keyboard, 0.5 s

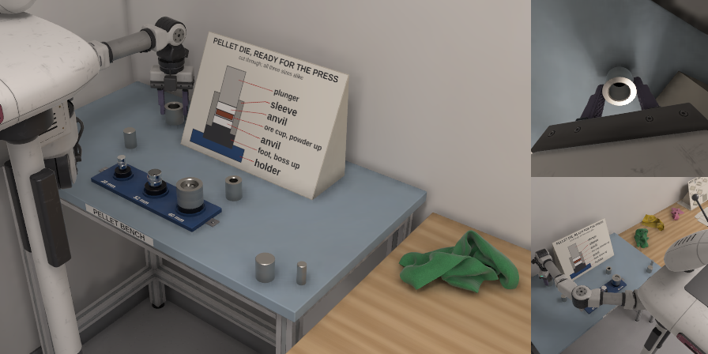R -246 953 1835, -2 100 0, 100 2 -4, 50. Base. Camera 992, 0 54 84, 100 0 0

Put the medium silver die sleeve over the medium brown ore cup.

> a18 r70 s62 e6 x10
